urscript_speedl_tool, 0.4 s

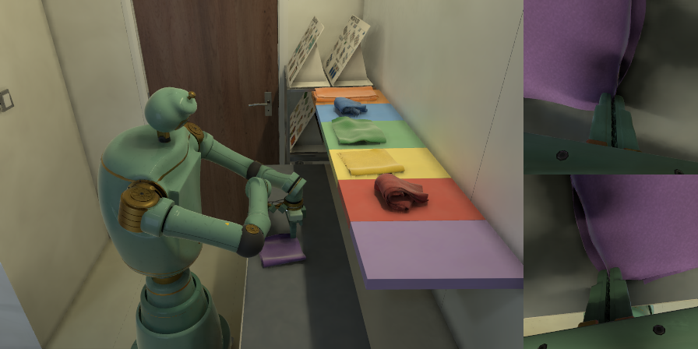R -30 901 1130, 2 100 -5, 10 -5 -99, 2. L 87 901 1151, -1 100 -5, -11 5 99, 2. Base. Camera 1767, -2 49 87, 100 3 0

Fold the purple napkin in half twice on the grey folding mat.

speedl(in_tool([-0.001, 0.012, -0.052, -0.14, 0.01, 0.00]), a=5) # right
rq_move(248) # right
speedl(in_tool([-0.001, -0.019, -0.056, 0.15, 0.00, 0.01]), a=5) # left
rq_move(248) # left
set_base([0.000, 0.000, 0.000])
